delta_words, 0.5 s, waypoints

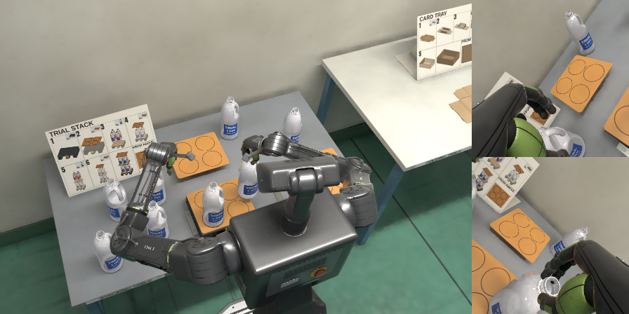R 107 1357 1045, -1 100 3, -52 -3 85, 18, tips 15 32 124, 24 63 125, 6 66 125, -10 43 56, -22 42 51. L -183 1358 1011, 0 100 0, -4 0 -100, 52, tips 15 -13 125, 24 -80 125, 6 -80 125, -10 -40 66, -21 -39 59. Base. Camera 1684, 3 79 61, 100 -4 0

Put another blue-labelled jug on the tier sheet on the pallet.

R up 1 near 1 close 15t501515495i499496499m500490496r500500500l501499501 L left 91 down 40 away 58 cw 5 open 1i500500500m500500500r500500500l500500500 B500500500
